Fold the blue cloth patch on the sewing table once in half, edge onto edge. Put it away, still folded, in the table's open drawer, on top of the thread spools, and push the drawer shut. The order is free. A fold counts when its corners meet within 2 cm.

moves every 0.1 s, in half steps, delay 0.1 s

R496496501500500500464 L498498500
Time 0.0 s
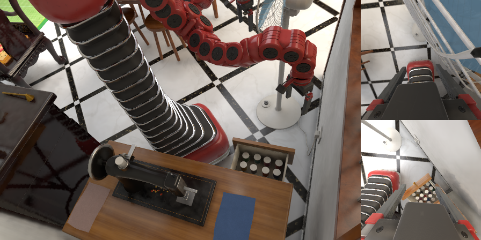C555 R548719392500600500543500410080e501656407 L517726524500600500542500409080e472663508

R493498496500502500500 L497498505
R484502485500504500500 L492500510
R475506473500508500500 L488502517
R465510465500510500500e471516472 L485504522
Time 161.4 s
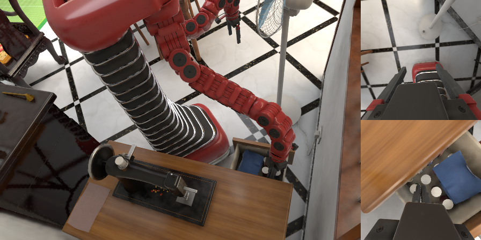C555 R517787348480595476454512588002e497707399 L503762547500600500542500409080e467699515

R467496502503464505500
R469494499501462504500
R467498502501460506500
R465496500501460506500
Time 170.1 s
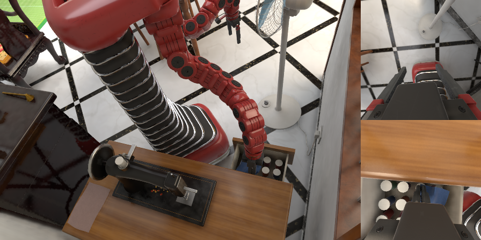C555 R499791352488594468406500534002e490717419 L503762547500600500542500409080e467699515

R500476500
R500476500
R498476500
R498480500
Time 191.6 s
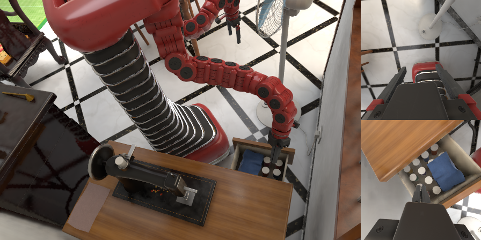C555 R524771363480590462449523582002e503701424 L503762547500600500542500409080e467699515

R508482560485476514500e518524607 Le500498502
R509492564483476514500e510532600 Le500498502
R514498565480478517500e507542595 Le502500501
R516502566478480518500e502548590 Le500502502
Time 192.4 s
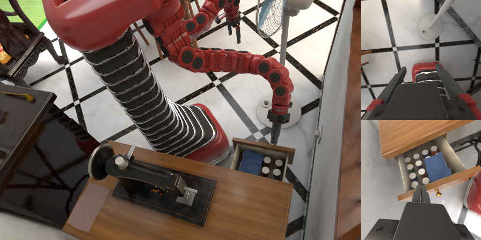C555 R528771383477577440426527562002e504712453 L503762547500600500542500409080e467699515

R506524542481484517500e493528537
R502532533481488517500e495534522
R500542525484490518500e499534506 Le502502500
R500544518483490516500e504532493
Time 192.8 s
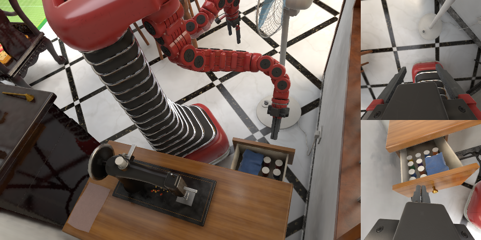C555 R529776389475567430419525553002e503718458 L503762547500600500543500409080e467699515

R499546513487492514500e507526486
R498544507488492511500e510518481
R496538499492494508500e511514477
R496530493495496505500e510510475
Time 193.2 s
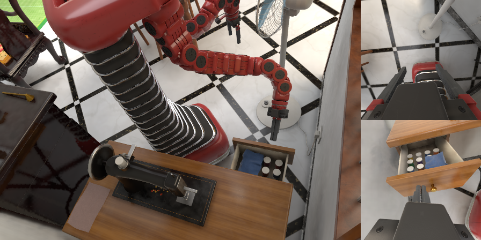C555 R529784390473559424415522548002e504722455 L503762547500600500542500409080e467700515

R493526487e508506473
R490524484499500502500e506506474
R492520483
R494516483499498502500
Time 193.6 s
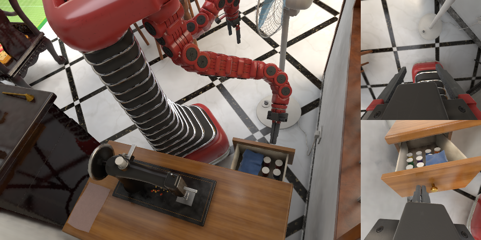C555 R528788388472558423415522547002e506723451 L503762547500600500542500409080e467699515

hold
hold
hold
R496498501
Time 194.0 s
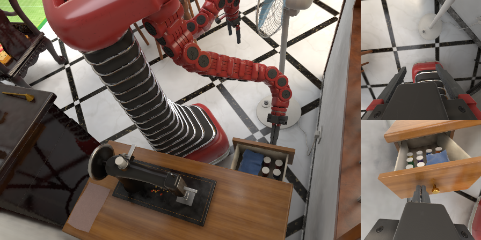C555 R528790386472557423414521547002e506723449 L503762547500600500542500409080e467699515

hold
hold
R497496497
R494496493
R493496489
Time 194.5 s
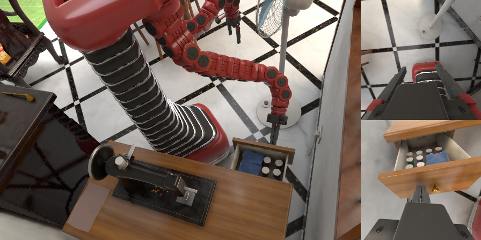C555 R527790386472557423414521546002e506723449 L503762547500600500542500409080e467699515

R493496489
R493496489
R493498489
R493498487
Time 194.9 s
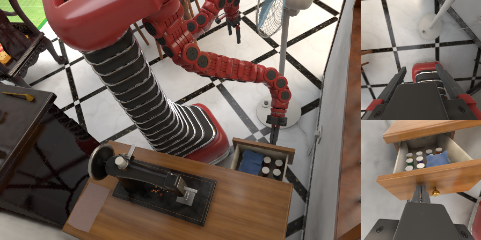C555 R527790384472557423414521546002e505724449 L503762547500600500542500409080e467699515

R492498483
R491498480
R490498476
R487498472 L498498500
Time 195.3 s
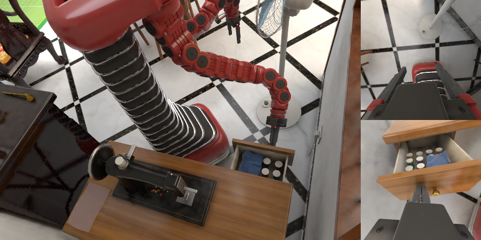C555 R526790382473557423414521546002e504725449 L503762547500600500542500409080e467699515

R487498470
R484498467
R483498465
R483498463
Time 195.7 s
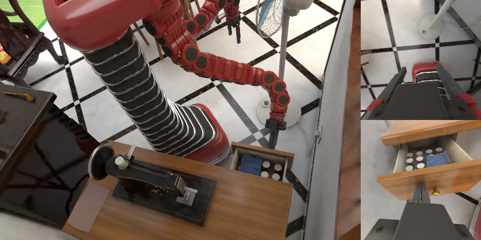C555 R524790378473558423414521546002e503726447 L503762547500600500542500409080e467700515

R483498463
R482498461
R482498461
R482498459
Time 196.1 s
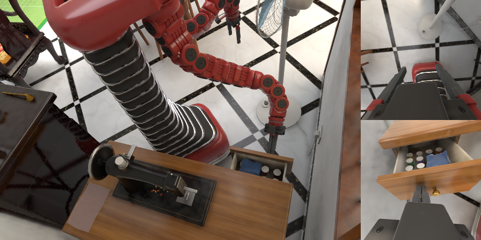C555 R522790372473558423414521546002e501727444 L503762547500600500542500409080e467700515

R482498459
R482498459
R484498459
R484496459
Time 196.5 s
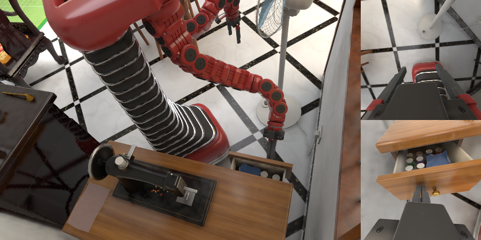C555 R520790366473558423414521546002e500728441 L503762547500600500542500409080e467700515

R484496459
R484496459
R481496457
R481498457
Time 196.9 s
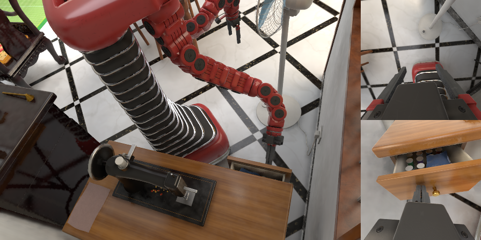C555 R518790360472558423414521547002e499728437 L503762547500600500542500409080e467700515

R481498457
R482498459
R482498461
R482498461
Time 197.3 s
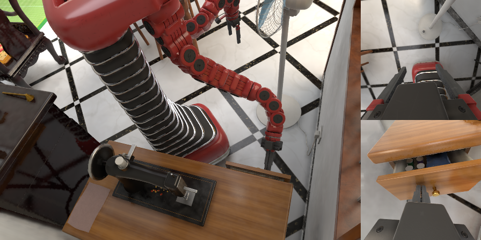C555 R516790354473558423414521546002e498728433 L503762547500600500542500409080e467700515

R482498461
R482498461
R483498463
R483498465
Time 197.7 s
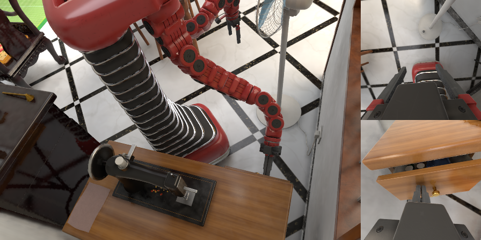C555 R514790348473557423414521546002e497729429 L503762547500600500542500409080e467700515

R484498469
R487496472
R487496474
R488496476
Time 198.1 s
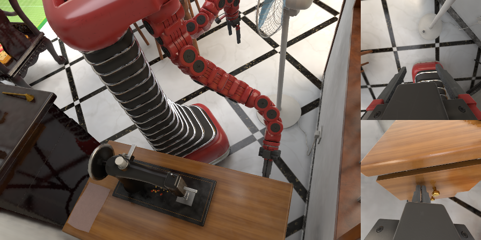C555 R512790344473557423414521546002e496729426 L503762547500600500542500409080e467700515

R488496476
R491496480
R491496482
R492496483
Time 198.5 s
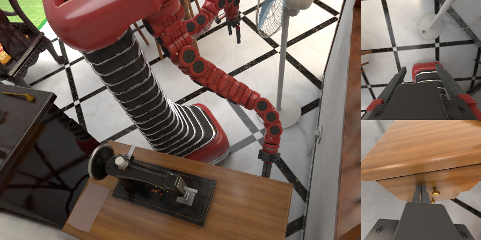C555 R511790341473558423414521546002e496728423 L503762547500600500542500409080e467700515

R492496485
hold
R494496493
hold
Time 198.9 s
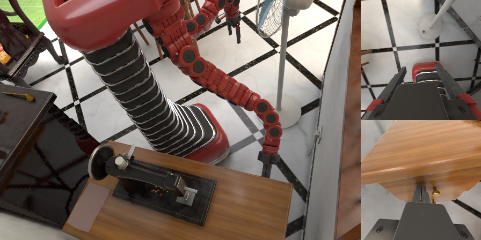C555 R511790340473558423414521546002e496728422 L503762547500600500542500409080e467700515

hold
R494498493
R491498490
R490498486
R492498485e502490481
R493498487
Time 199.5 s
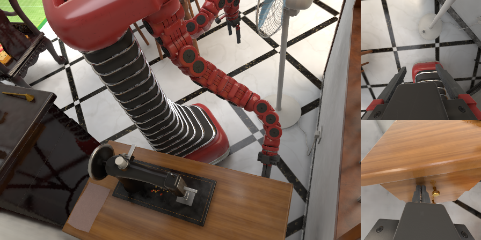C555 R510790339473557423414521546002e496728422 L503762547500600500542500409080e467700515

R493498487
R493498489
R493498489 L498498500
R494498491
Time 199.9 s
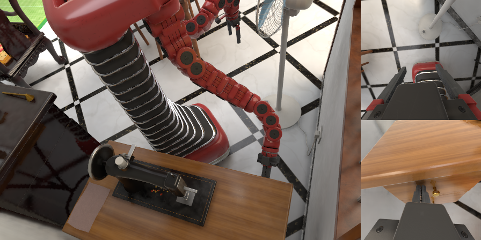C555 R510790337473557423414521546002e496727420 L503762548500600500542500409080e467700515

R494498491
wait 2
R498498499
R500496508
R506494523
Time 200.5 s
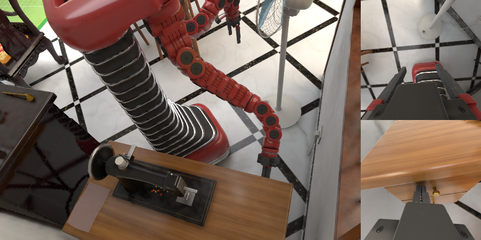C555 R510790337472557423414521546002e496727420 L503762547500600500542500409080e467700515

R510492541
R516488556
R517486560 L499498502
R515488546
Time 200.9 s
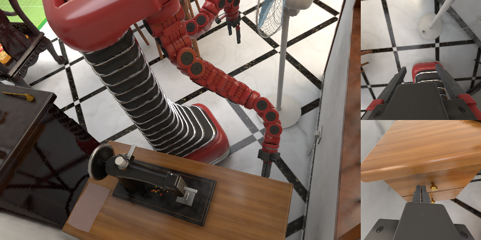C555 R512788345473558423414521546002e496728427 L503762547500600500542500409080e467700515

hold
hold
R499496502
hold
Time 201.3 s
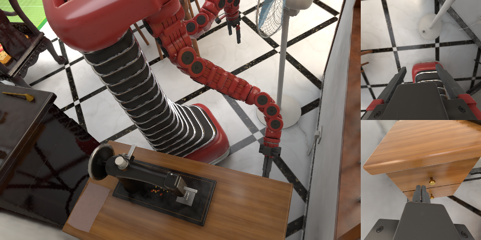C555 R513788348472557423414521546002e497728430 L503762547500600500542500409080e467700515

hold
R500496510502500500540
R503492520504500499540
R506486533505500497540
R507480544507500496540
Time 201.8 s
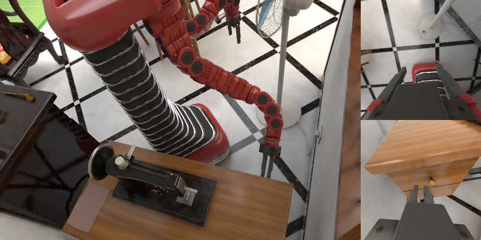C555 R514787350473558424414521547029e497728432 L503762547500600500542500409080e467700515

R511472553509500496540
R510468559511502495538
R509466564514502497500 L496498501
R509462564513502495500
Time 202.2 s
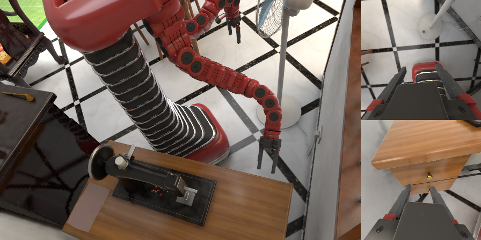C555 R516783358475563427415521548066e497726441 L503762547500600500542500409080e467700515

R509458562514500497500
R508456558513500495500
R505458554514500497500
R503458547512502497500
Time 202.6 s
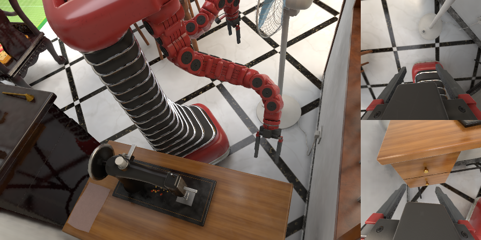C555 R517777368477570432415519549080e498721449 L503762547500600500542500409080e467700515

R503464538510502498500
R501470529508502498500e509470520
R500480518e507478513
hold
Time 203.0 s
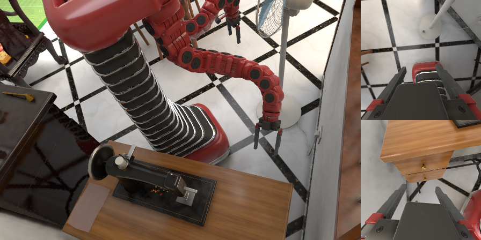C555 R518772374478574437415518550080e499716454 L503762547500600500542500409080e467700515

hold
hold
hold
hold
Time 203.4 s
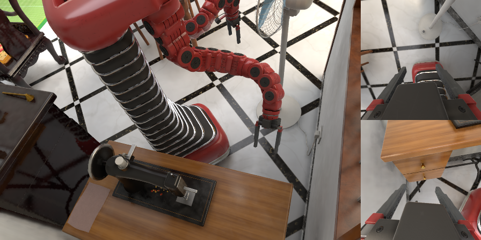C555 R518771374477574437416517551080e499715454 L503762547500600500542500409080e467699515

hold
hold
hold
hold
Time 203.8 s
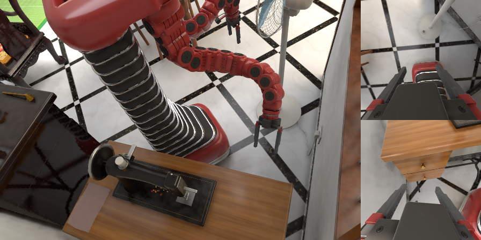C555 R518771374477574437416517551080e499715454 L503762547500600500542500409080e467699515

hold
hold
hold
hold
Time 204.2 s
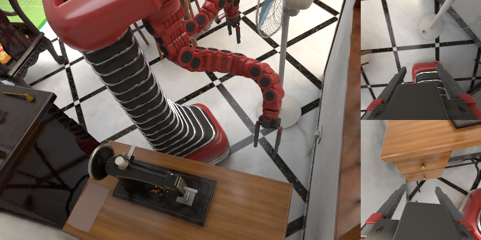C555 R518771374477574437416517551080e499715454 L503762547500600500542500409080e467699515

done
